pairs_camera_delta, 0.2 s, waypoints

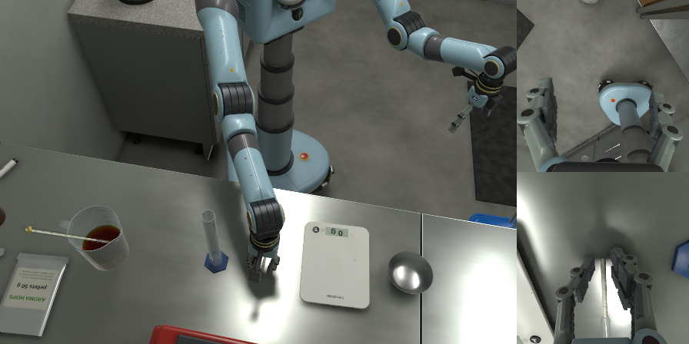R 12 243 1170, -2 64 77, -98 -16 11, 22. L 609 -148 1350, 0 55 83, -83 46 -31, 104. Camera 1120, 0 -55 -83

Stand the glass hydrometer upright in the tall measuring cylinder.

R: position x=+0 y=+0 z=-1 grip=-22 | L: position x=+0 y=+0 z=+0
